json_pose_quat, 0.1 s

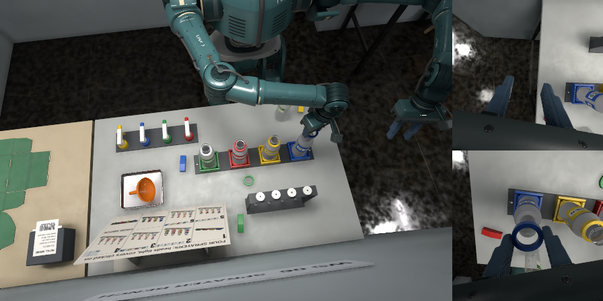R 424 151 211, 0 0 -100, 34 -94 0, 42. L 496 384 274, 30 -5 -95, -17 -99 0, 40. Base. Camera 749 -167 1021, -34 3 -94, 13 99 -1
{"right": {"position": [0.424, 0.151, 0.211], "rotation": [0.000, -0.985, -0.174, 0.001], "gripper": 0.042}, "left": {"position": [0.496, 0.384, 0.274], "rotation": [0.014, 0.984, -0.085, 0.154], "gripper": 0.040}, "base": [0.000, 0.000, 0.000]}

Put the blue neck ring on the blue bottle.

{"right": {"position": [0.424, 0.151, 0.206], "gripper": 0.038}}
